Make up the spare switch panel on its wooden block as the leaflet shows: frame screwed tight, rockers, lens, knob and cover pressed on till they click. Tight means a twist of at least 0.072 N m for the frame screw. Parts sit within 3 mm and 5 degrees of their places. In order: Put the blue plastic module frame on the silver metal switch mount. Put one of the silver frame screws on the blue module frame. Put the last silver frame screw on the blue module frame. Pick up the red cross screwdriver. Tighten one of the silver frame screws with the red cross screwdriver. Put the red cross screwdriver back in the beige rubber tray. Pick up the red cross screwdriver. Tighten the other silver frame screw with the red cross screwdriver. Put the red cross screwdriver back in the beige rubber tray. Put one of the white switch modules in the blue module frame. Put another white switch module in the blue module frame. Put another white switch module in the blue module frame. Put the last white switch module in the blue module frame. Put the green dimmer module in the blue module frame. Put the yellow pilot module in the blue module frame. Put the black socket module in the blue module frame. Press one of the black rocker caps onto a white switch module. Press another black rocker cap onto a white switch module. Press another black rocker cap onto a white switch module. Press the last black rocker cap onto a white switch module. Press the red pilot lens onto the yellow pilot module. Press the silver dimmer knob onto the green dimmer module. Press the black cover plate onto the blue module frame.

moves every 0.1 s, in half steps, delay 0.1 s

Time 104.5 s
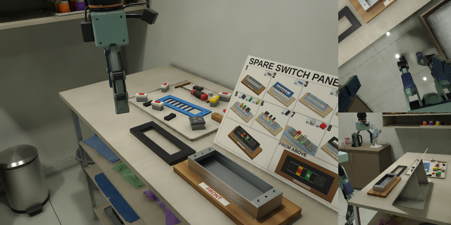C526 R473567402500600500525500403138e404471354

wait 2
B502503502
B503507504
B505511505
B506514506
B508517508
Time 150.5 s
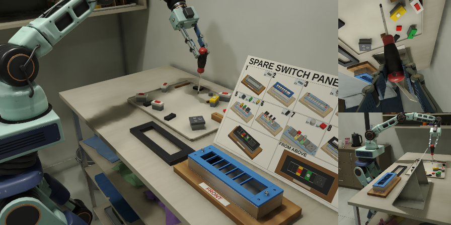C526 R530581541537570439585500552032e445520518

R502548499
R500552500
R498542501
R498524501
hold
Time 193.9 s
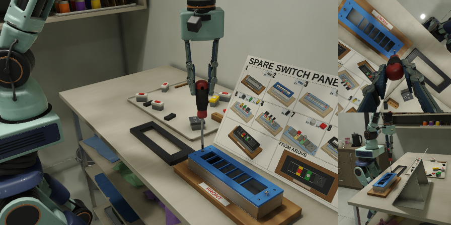C526 R520574430500600500400500491031e441483462

R505498503500384500500
R505500503500384500500
R504500505500384500500
R502498506500384500500
R502498506500384500500
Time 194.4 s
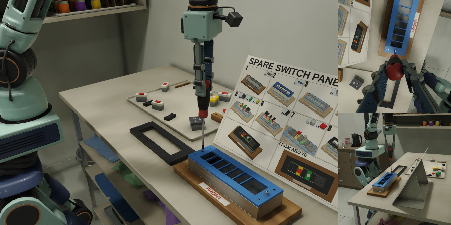C526 R522574431500600500462500407031e440483457

R501500504500386500500
R499500504499384498500
R498500507500384500500
R497498505500386500500
R497500503500382500500
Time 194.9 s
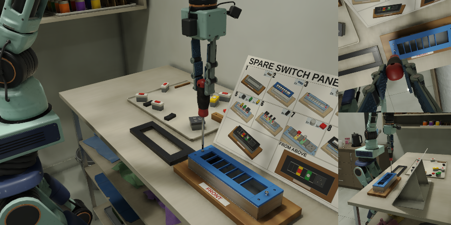C526 R522574433500600500564500423031e438482452

R495500504500384500500
R494500502500384500500
R494498502500386500500
R493498498500384500500
R493498498500392500500
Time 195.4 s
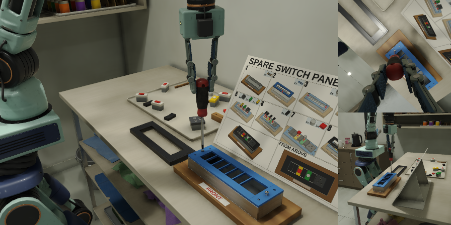C526 R520574433500600500598500522031e436481448

R497500499500432500500
hold
R501500502500496500500
hold
hold
R500502500
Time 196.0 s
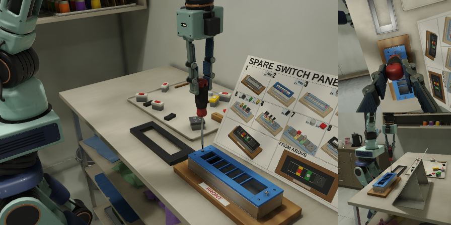C526 R520574433500600500581500559031e435481446

R498504501
R498508501500498500500
R500510500
R500508500
R500504500
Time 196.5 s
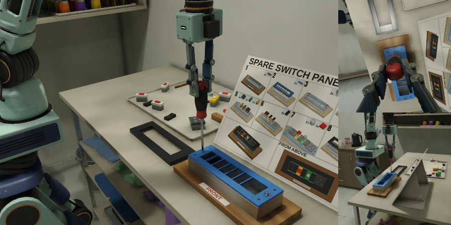C526 R520575433500600500580500560031e435481446

hold
hold
R503504501500550500500
R504504501500598500500
R506504500501616502500
R506504500501616502500
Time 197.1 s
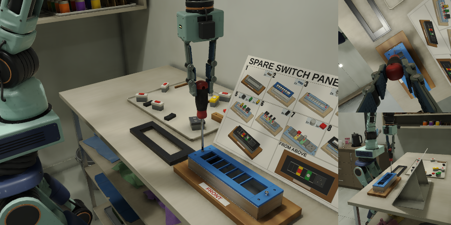C526 R520575433500600500598500519031e436481447

R506506498500618500500
R504506499500618500500
R505506496500618500500
R505506496500620500500
R503506495502620499500
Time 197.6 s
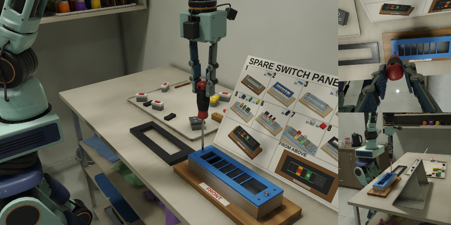C526 R521575433500600500562500422031e438482452

R501506496502618499500
R501506496500618500500
R499506496500616500500
R499506496500618500500
R497506497502618499500
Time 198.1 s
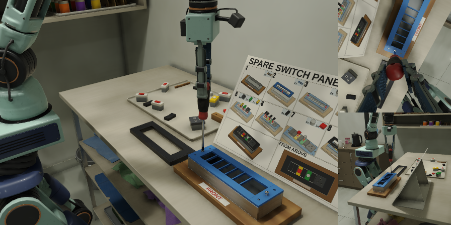C526 R521575431500600500459500409031e440483456

R497508499500618500500
R496508499500618500500
R496508501500620500500
R494508502502620499500
R495508504501620502500
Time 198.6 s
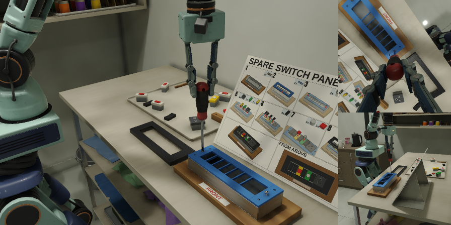C526 R520575430500600500400500494031e441483461

R497508503501616502500
R502500499500460500500
hold
hold
hold
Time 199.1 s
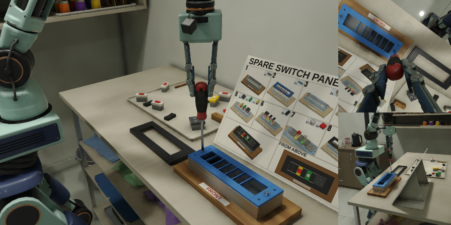C526 R520575430500600500400500509031e441483463

hold
R500504500500506500500
R500506500500512500500
R500508500500520500500
R501508502500528500500
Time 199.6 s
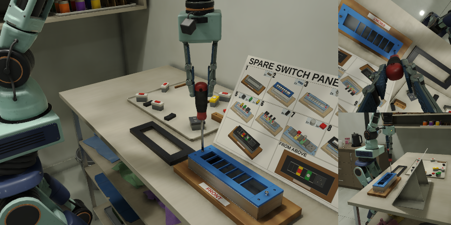C526 R520575430500600500401500515031e441483463

R499508503500534500500
R499508503500534500500
R500508500500534500500
R502500499500492500500
hold
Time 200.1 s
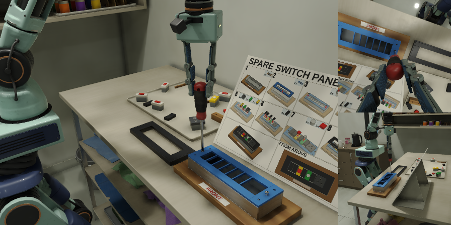C526 R519575431500600500408501539031e441484465

hold
hold
hold
B500499500
B500493500
B501485500
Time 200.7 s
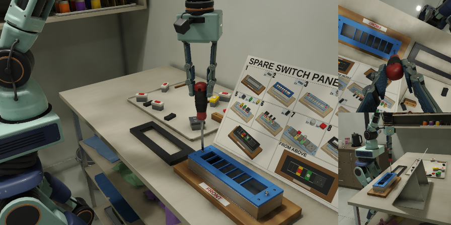C526 R520575431500600500405500530031e441483464

B501477500
B501472500
B501472500
B501476500
B501482500
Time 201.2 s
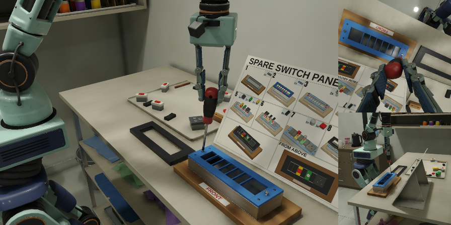C526 R526575421498600501405497530031e449484454

B501491500
hold
hold
hold
hold
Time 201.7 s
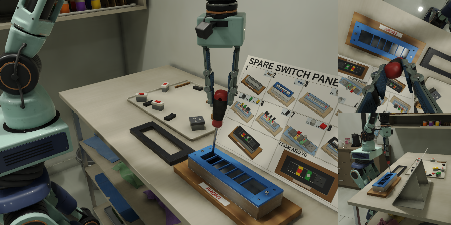C526 R530575417501600499405501530031e451483451

hold
R500486500
R501474497500498500500
R511474484500488500500
R524482471500472500500
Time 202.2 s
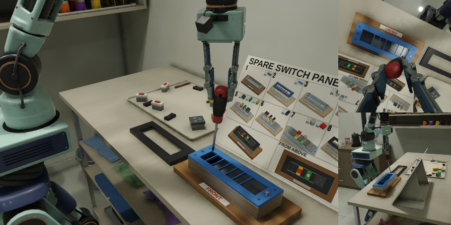C526 R530571417501600500404501529031e450483451

R524492471500442500500
R518496479500414500500
R513496483499400498500
R513498483499398498500
R517498480500400500500
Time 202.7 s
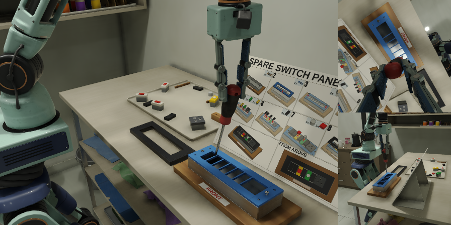C526 R536570410501600500408501461031e454486444

R517498480500400500500
R518498477500400500500
R518498477500400500500
R520500477499400498500
R522500476499400498500
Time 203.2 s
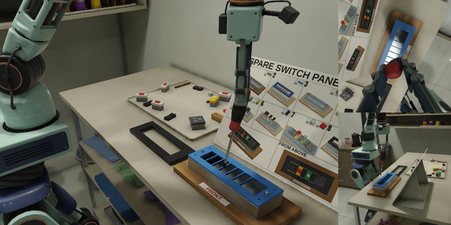C526 R540569405500600500477500403031e458488437

R521498474500400500500
R521500474500400500500
R519500475499400498500
R518498477499398498500
R518500479499400498500
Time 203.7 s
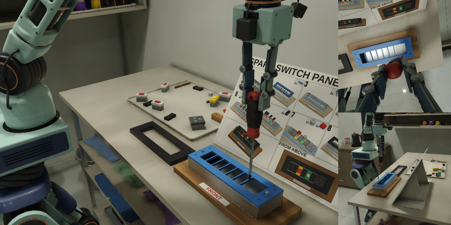C526 R546569398500600500565500424031e462493428

R517500480497400499500
R515500480498400501500
R513498483500400500500
R513502483499404498500
R513502483499416498500
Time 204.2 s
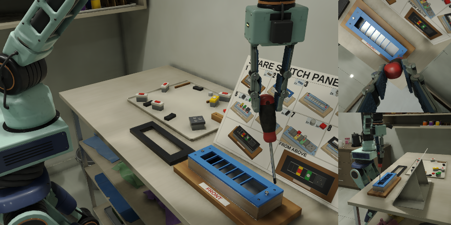C526 R550569393500600500600500508031e466499421

R518506479499448498500
R521514474500482500500
R515512482
R506504494
R500498500
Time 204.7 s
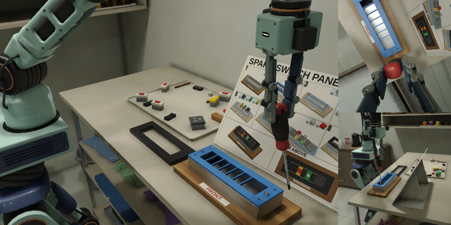C526 R554572388500600500592500539031e471506416

hold
hold
R496500499
R491500499500498500500
R487498500
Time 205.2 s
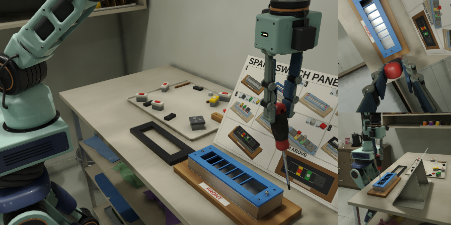C526 R554572388500600500592500539031e470506416

R487498500
R489498499
R489500497
R489500497
R489500499
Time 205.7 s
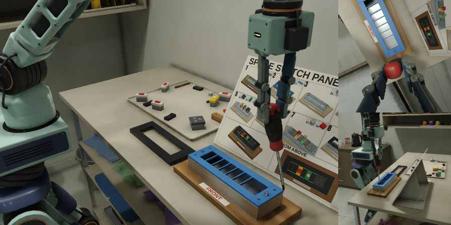C526 R550572388500600500592500540031e467502416

R492500501
R496502499
R498502501
R500504500
R500504500
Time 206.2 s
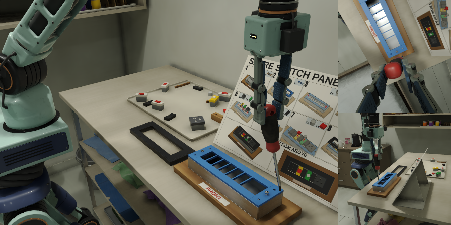C526 R549572388500600500592500540031e466500416

R500508500
R500510500
R500510500
R500510500
R500508500
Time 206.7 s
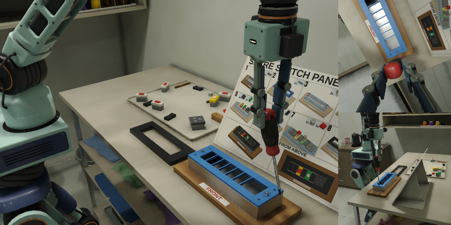C526 R549575387500600500592500540031e466500416

hold
hold
hold
R503490501
R505480503
R512480505
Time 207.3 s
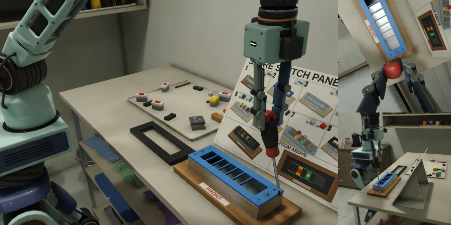C526 R549575387500600500592500540031e466501416

R517486507
R512494505
R504496501
hold
hold
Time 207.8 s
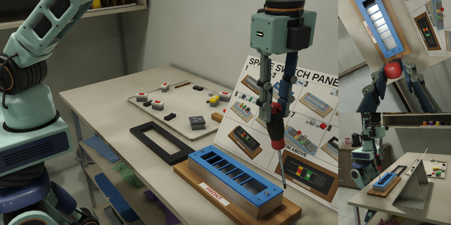C526 R552572389500600500592500540031e468503416

hold
R496500499
R489500499
R487500500
R489500499
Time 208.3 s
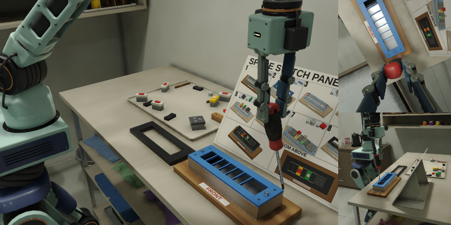C526 R551572388500600500592500540031e467502416

R489502499
hold
R498500501
R500502500
R500504500
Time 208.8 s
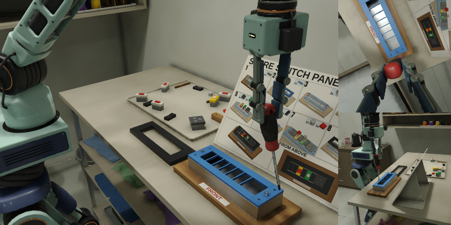C526 R549572388500600500592500540031e465500417

R500506500
R500508500
R500510500
R498512501
R498510501
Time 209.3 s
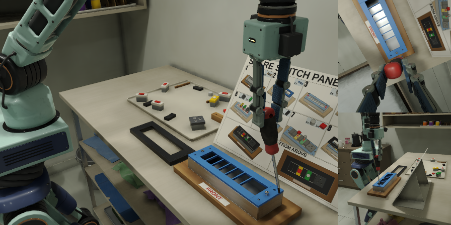C526 R549574388500600500592500540031e465500417

R500504500
hold
hold
R500486500
R500474500
R500480500
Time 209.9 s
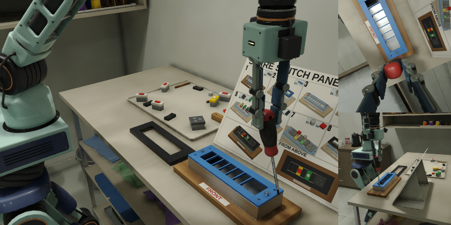C526 R549575388500600500592500540031e465500417

hold
hold
hold
R499498498
R497498497
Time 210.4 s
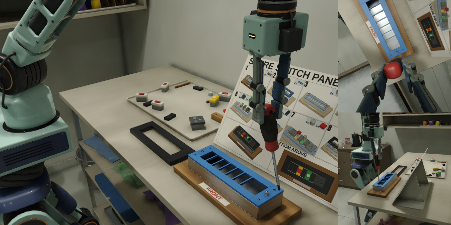C526 R549572388500600500592500540031e465500417

R497500499
R500502500
hold
R500504500
R498506501
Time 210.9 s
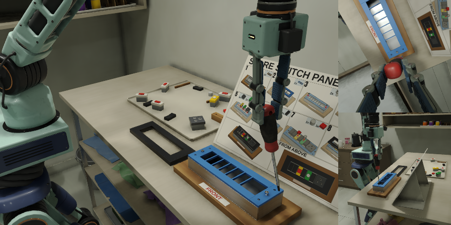C526 R548572388500600500592500540031e465499416

R500510500
R500510500
R500512500
R500508500
R500504500
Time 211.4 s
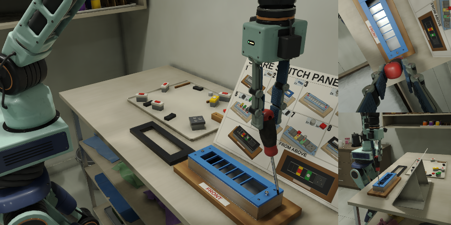C526 R548575388500600500592500540031e465500416

hold
hold
R500486500
R500474500
R500480500
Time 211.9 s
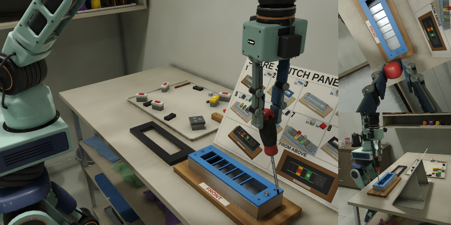C526 R548574388500600500592500540031e465500416

hold
R500500500
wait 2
R501498502
R502498506
R502498508
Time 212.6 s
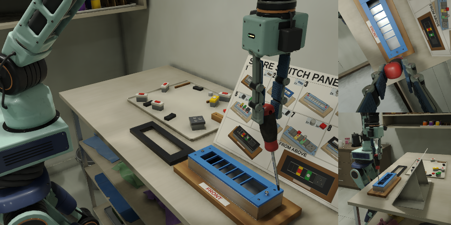C526 R548572388500600500592500540031e465499417

R502500506
R501502502
R499504498
R499506498
R500508500
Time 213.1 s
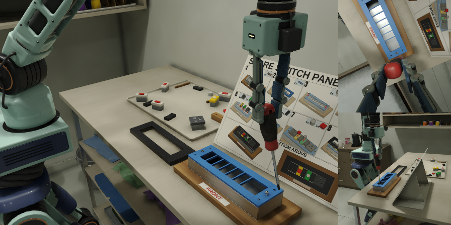C526 R549572389500600500592500540031e465499417

R498510501
R498510501
R500510500
hold
hold
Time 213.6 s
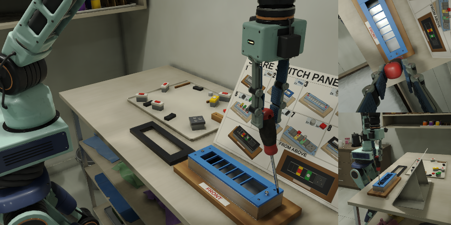C526 R549575389500600500592500540031e465499417

R500500500
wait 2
R500488500
R500476500
R500478500
hold
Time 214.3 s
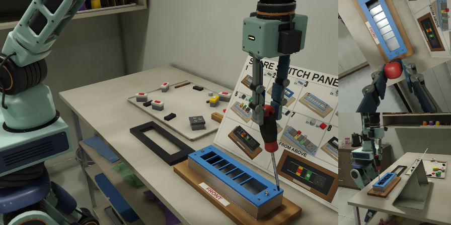C526 R549572389500600500592500540031e465499417

hold
R500500500
R501498497498502501500
R504498492
R504500492500500500500
R503502495
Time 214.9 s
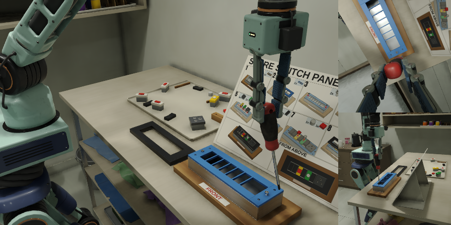C526 R549572389500600499592500539031e466500417

R500502500
R501502502
R500506500
R500510500
R500510500
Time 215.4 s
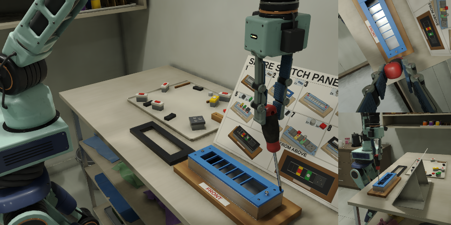C526 R549573388500600500592500539031e466501416

R500510500
R500510500
hold
R500502500
hold
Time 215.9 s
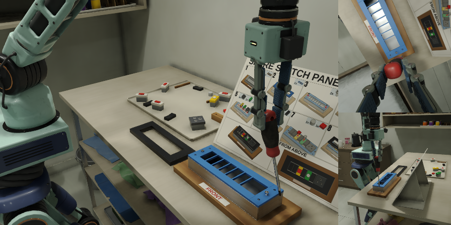C526 R549575388500600500592500539031e466501416

hold
R500486500
R500474500
R498478501
hold
R500500500
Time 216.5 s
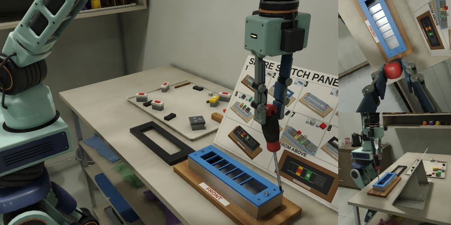C526 R549572388500600500592500539031e466500417

hold
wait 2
R496500501
R490500503
hold
hold
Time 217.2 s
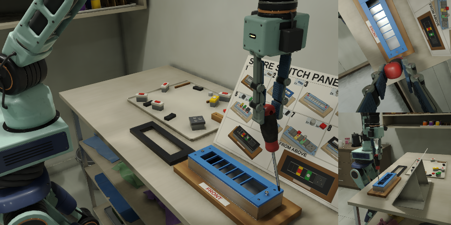C526 R548572388500600500592500539031e465499417

R500504500
hold
R500506500
R500508500
R500512500
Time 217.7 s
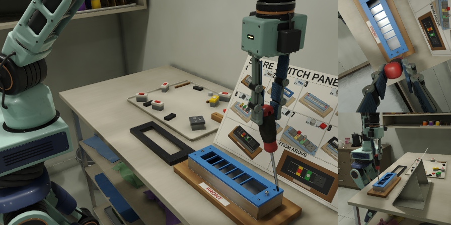C526 R548573388500600500592500539031e465499417

R500512500
R500510500
hold
hold
hold
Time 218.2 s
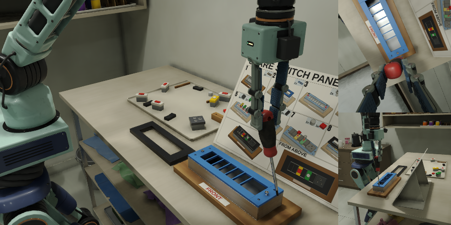C526 R548576388500600500592500539031e465499417

R500486500
R500474500
R500480500
hold
R500500500
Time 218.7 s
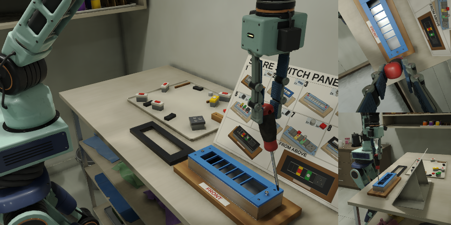C526 R548572388500600500592500539031e465499417

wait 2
R503498501
R506498504
R504500507
hold
R500502500
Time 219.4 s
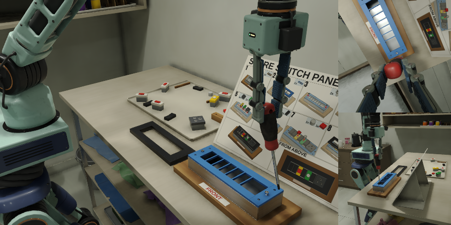C526 R549572389500600500592500539031e465500417

hold
R500506500
R500508500
R500510500
R500510500
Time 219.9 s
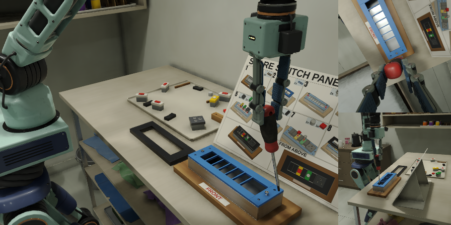C526 R549574389500600500592500539031e465500417

R500510500
R500506500
hold
R500500500
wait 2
R500488500
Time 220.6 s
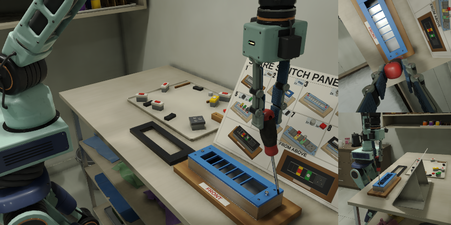C526 R549576389500600500592500539031e465500417

R500476500
R500478500
hold
hold
hold
R501498496
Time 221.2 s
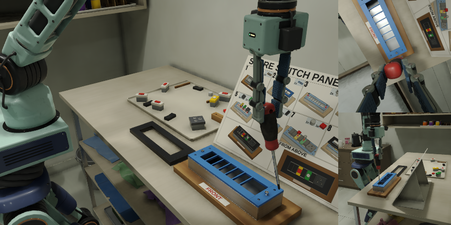C526 R549572389500600500592500539031e465500417

R501498491
R501500491
R501502497
hold
R501504502
